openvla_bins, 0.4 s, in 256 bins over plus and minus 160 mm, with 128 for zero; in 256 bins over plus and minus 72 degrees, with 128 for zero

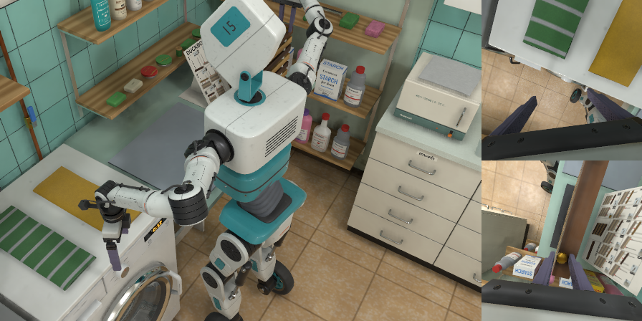R 199 -590 2183, -5 71 71, -92 -31 25, 35. L -378 277 1550, -5 71 70, -1 -70 71, 128. Base. Camera 2254, 5 -71 -71

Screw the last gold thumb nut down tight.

128 128 128 128 129 128 53 128 128 128 128 128 128 255 128 128 128
